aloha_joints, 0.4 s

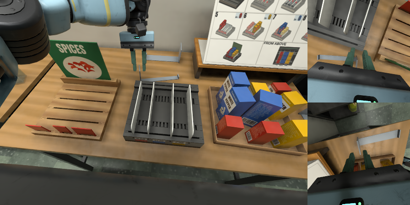R joints 130 71 -98 73 93 -94 93, 511 -577 952, 0 0 -100, -100 2 0, 26. L joints 132 5 -120 46 -46 96 39, 587 93 948, -35 -3 -93, -9 100 0, 24. Torso joints 385. Base. Camera 195 6 1277, 58 5 -81, 8 -100 0
[2.311, 0.080, -2.097, 0.800, -0.807, 1.678, 0.689, 0.22, 2.273, 1.234, -1.717, 1.268, 1.619, -1.637, 1.618, 0.24, 0.385, 0.000, 0.000, 0.000]

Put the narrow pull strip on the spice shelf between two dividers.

[2.379, 0.138, -2.136, 0.942, -0.923, 1.436, 0.825, 0.26, 2.273, 1.234, -1.717, 1.268, 1.619, -1.637, 1.618, 0.24, 0.385, 0.000, 0.000, 0.000]
